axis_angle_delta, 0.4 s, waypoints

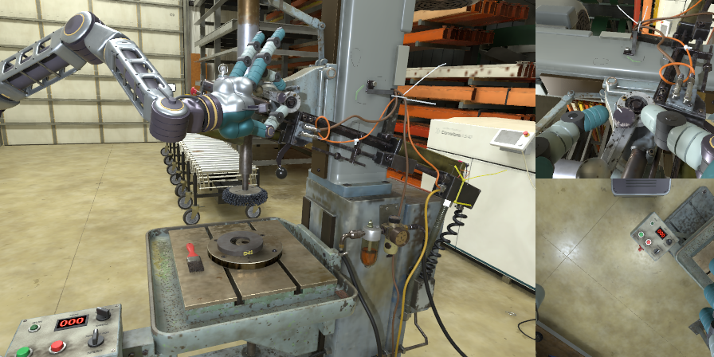R 548 -145 833, 0 0 -100, 0 100 0, 202, tips 0 -119 232, 37 116 235, 0 116 235, -37 116 235. L 947 505 610, 32 94 12, 10 10 -99, 40, tips 0 36 232, 37 -164 206, 0 -33 234, -37 -164 207. Camera 1340 -416 648, -40 88 -26, 91 42 3

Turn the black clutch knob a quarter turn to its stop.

right position: 0.0 -0.1 0.0; thumb: 0.0 0.0 0.0; index: 0.0 0.0 0.0; middle: 0.0 0.0 0.0; ring: 0.0 0.0 0.0
left position: 0.0 0.0 -0.2; rotation: 0.75 -0.65 0.07 5.5; gripper: 4.0; index: 0.0 0.1 0.1; middle: 0.0 0.0 0.0; ring: 0.0 -0.1 0.0
